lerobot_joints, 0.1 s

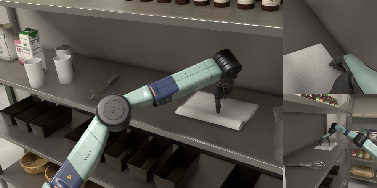R joints 144 -56 124 34 78 84 -59, 666 353 22, -1 2 -100, 36 93 2, 83, tips 15 -1 125, 21 97 126, 4 97 125, -12 99 122, -28 99 105. Camera 245 -662 640, 12 88 -46, 98 -17 -8
{"j1.pos": 143.7, "j2.pos": -55.7, "j3.pos": 123.5, "j4.pos": 33.6, "j5.pos": 78.0, "j6.pos": 83.7, "j7.pos": -59.0, "grip.pos": 87, "thumb_x.pos": 14.8, "thumb_y.pos": -1.0, "thumb_z.pos": 124.6, "index_x.pos": 21.0, "index_y.pos": 97.2, "index_z.pos": 125.6, "middle_x.pos": 4.1, "middle_y.pos": 97.5, "middle_z.pos": 125.2, "ring_x.pos": -12.5, "ring_y.pos": 99.0, "ring_z.pos": 121.7, "little_x.pos": -28.2, "little_y.pos": 98.9, "little_z.pos": 105.3}

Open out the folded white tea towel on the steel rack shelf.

{"j1.pos": 141.9, "j2.pos": -54.7, "j3.pos": 121.2, "j4.pos": 30.4, "j5.pos": 76.3, "j6.pos": 83.3, "j7.pos": -50.0, "grip.pos": 78, "thumb_x.pos": 15.4, "thumb_y.pos": 2.5, "thumb_z.pos": 124.5, "index_x.pos": 21.0, "index_y.pos": 93.2, "index_z.pos": 125.6, "middle_x.pos": 4.0, "middle_y.pos": 91.9, "middle_z.pos": 125.1, "ring_x.pos": -12.5, "ring_y.pos": 94.0, "ring_z.pos": 121.7, "little_x.pos": -27.2, "little_y.pos": 94.1, "little_z.pos": 106.9}
